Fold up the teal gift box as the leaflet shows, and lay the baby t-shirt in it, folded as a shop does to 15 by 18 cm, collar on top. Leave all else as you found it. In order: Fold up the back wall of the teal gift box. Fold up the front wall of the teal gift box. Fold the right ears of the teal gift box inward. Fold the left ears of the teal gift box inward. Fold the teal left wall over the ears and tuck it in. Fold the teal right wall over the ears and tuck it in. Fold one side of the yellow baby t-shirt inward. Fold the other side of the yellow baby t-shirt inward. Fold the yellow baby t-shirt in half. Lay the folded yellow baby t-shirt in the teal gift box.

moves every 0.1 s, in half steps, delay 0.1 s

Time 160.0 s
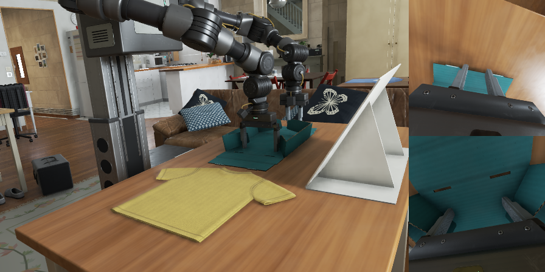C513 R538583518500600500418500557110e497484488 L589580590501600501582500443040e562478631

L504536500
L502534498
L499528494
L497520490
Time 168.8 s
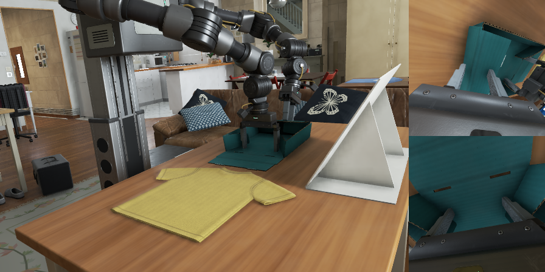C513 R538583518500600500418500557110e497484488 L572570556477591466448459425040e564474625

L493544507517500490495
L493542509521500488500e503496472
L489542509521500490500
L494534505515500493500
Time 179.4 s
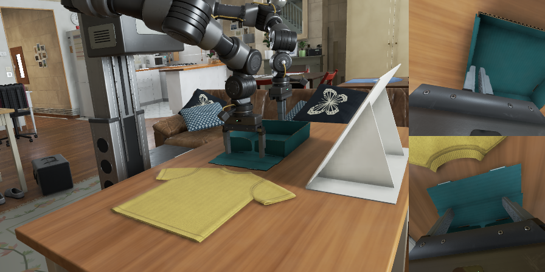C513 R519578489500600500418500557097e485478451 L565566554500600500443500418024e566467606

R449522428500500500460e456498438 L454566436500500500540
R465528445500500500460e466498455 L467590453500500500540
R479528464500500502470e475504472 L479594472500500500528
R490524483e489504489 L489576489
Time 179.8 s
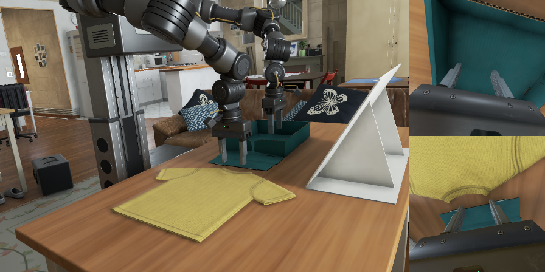C513 R511580478500600500418500557041e477477441 L557578544500600500443500418080e562477594

R495518494 L496552498
L498536500
L498534502
L500536502
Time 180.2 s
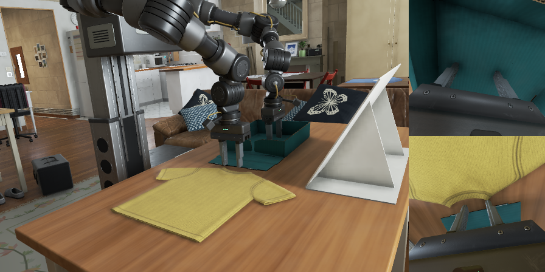C513 R510581477500600500418500557040e477478441 L557583543500600500443500418080e560480593

L500540502
hold
hold
R512522497498500500492
R518526496498498502500
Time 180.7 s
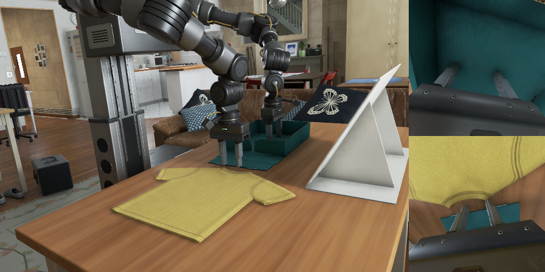C513 R510581478500600500418500557040e477478441 L557583543500600500443500418080e560480593

R518530496498498502500
R512528499
R506524501
R506518503
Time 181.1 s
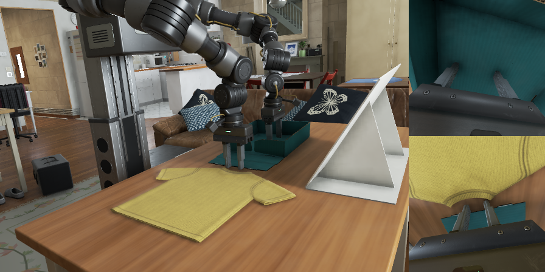C513 R512583477499600499418500557032e478479444 L557583543500600500443500418080e560480593

R509516505
R509518507
R509518505
R509518507 L500540502
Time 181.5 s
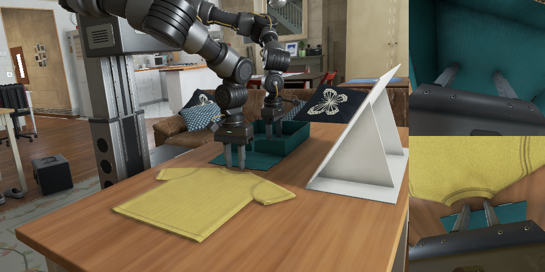C513 R513583478499600498418500557032e479480445 L557583543500600500443500418080e560480593

hold
hold
R511518509
R513516511
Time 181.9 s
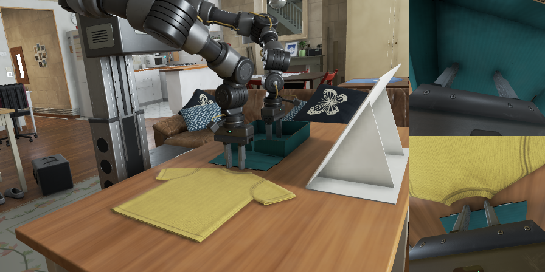C513 R513583478499600498417500557032e479480445 L557583543500600500443500418080e560480593

hold
R511512511
R511508511
R511504511
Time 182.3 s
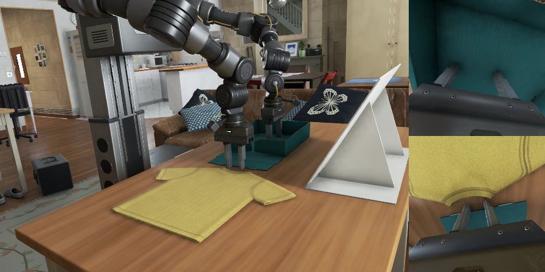C513 R513583478498600497418500557032e480479445 L557583543500600500443500418080e560480593

R511502511
R513500511
R513500513
R513500513506500497500
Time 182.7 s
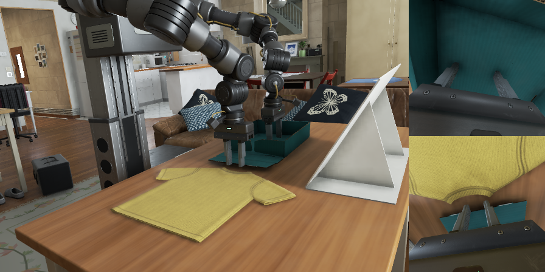C513 R513580479499600497418500557032e480478445 L557583543500600500443500418080e560480593

R511506509506500497500
hold
hold
R495520486
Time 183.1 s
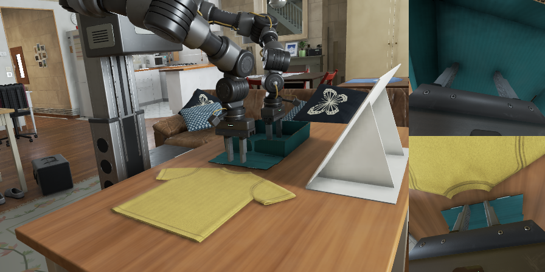C513 R514579480500600500417500556032e480477444 L557583543500600500443500418080e560480593

R490524479498500502500
R490530479
R497532490498500502500
R502534498
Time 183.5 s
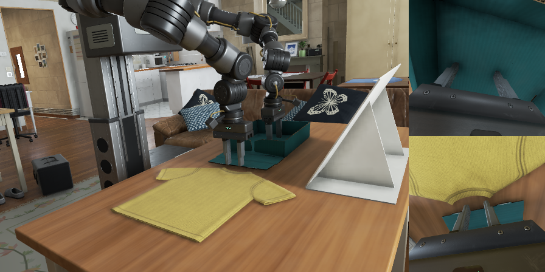C513 R512581477499600499418500557032e478478442 L557583543500600500443500418080e560480593

R506534501
R508528503
R511522507
R511518511
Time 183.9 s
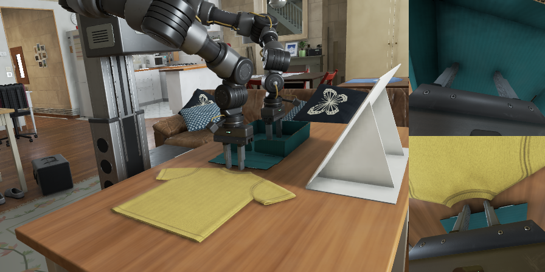C513 R513583478499600499418500557032e479480444 L557583543500600500443500418080e560480593

R511516511
R511512509502500498500
R511508509506500497500
R511500511508500495500
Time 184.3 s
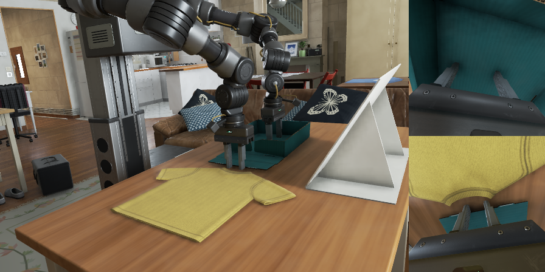C513 R513583478499600499418500557032e479480444 L557583543500600500443500418080e560480593

R511496513509500493500
R513492515513500493500
R516490517515500491500e481486472
R516488521517500488500e479484470
